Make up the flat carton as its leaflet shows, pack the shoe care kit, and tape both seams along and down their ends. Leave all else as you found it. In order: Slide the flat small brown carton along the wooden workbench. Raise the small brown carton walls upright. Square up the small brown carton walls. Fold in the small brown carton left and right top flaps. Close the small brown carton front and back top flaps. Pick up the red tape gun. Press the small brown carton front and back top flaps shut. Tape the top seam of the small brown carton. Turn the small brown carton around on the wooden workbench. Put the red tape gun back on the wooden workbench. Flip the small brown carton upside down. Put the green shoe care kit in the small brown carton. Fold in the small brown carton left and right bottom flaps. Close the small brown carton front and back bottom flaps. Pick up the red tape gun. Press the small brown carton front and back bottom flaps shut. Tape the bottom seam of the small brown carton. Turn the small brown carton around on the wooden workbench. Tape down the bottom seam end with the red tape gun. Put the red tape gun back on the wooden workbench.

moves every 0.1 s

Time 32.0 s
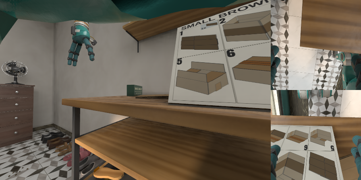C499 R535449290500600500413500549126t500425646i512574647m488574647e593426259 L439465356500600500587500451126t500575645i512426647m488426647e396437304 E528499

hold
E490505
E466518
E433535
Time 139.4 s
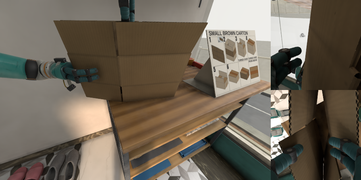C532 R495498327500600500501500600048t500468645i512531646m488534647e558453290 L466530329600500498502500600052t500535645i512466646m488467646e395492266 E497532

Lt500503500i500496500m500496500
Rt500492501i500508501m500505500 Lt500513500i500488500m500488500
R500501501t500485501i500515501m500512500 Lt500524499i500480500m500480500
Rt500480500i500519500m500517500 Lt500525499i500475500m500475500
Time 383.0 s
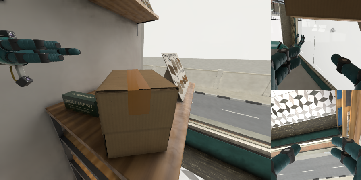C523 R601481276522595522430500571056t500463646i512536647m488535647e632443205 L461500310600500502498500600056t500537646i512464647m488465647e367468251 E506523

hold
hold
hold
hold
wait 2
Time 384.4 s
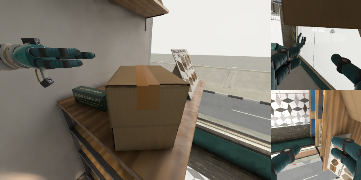C524 R593488281486592537420467551056t500463646i512536647m488535647e631443191 L466506313600500498502500600056t500537646i512464647m488465647e370472260 E508524

R486512512506489513500 L502509503
R487512512507489513500 L502509502
R488512511507489512500 L502509502500499500500
R488512511507489512500 L503508502
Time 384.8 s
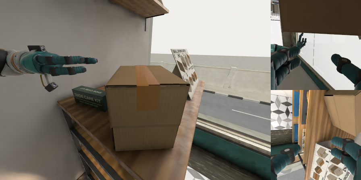C524 R588493285466584541421450536056t500463646i512536647m488535647e632444191 L467509314600500498502500600056t500537646i512464647m488465647e371475261 E508524

R487512512506489513500 L503508502
R486512512506489513500 L502509502
R486512512507489512500 L502509502
R487512512507490512500 L503509502
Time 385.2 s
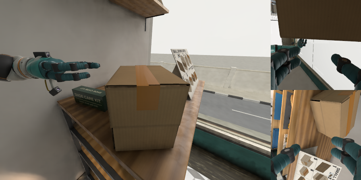C524 R580498291442570541429432515056t500463646i512536647m488535647e633447196 L468514315600500499501500600056t500537646i512464647m488465647e372477262 E508524

R487512513506489512500 L503509502
R488512513506489512500 L502509502
R489510512506490511500 L502508502
R489509510505492509500 L502506502
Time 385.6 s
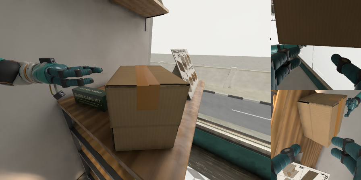C524 R575503297424555536441419498056t500463646i512536647m488535647e634452205 L469517316600500499501500600056t500537646i512464647m488465647e373480264 E508524

R489509510505492509500e503526518 L502506502e501501501
R487510511506490510500e504540519 L502508502
R487512512506490512500e502547521 L503509502
R486511513506490513500 L503508502
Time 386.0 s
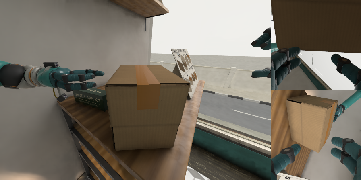C524 R569506302413540528455412484056t500463646i512536647m488535647e635466214 L470520317600500499501500600056t500537646i512464647m488465647e374482265 E508524

R486511512507490513500e494545523 L503507503
R486512513507489512500e489549525 L503509503
R487513513506489512500 L504509503
R486512514506489512500e480545528 L504509503
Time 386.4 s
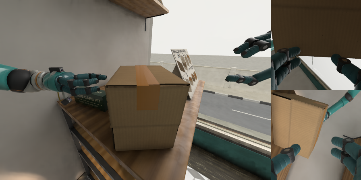C524 R563511307403520516476408469056t500463646i512536647m488535647e631486224 L472524318600500499501500600056t500537646i512464647m488465647e376485267 E508524

R485512514506489512500 L504509503
R485512513506489512500e470541530 L504509504500499500500
R483512513508491511500e467538528 L505508504
R479518511510495506500e469534520 L505509503
